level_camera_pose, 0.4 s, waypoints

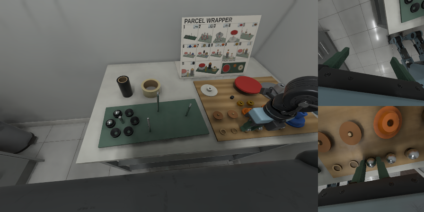R 370 410 182, 0 100 0, 100 0 8, 28. L -420 177 64, 0 100 0, 91 0 -41, 110. Base. Head -5 54. Camera 438, 0 81 58, 100 0 0
R592602295500600500600500508028 L395544266500600500591500459110 B500500500 E500500

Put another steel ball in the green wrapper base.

R592601295500600500600500508019
